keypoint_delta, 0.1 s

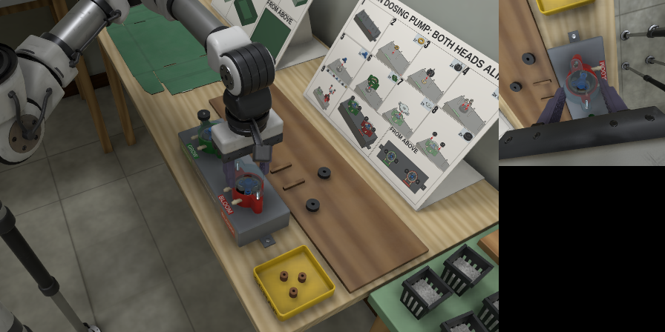R -2 592 530, 0 100 0, -88 0 -47, 58. Base. Camera 706, 0 73 68, 100 0 0

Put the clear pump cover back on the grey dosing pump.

R501510500496500498504500502 B500500500
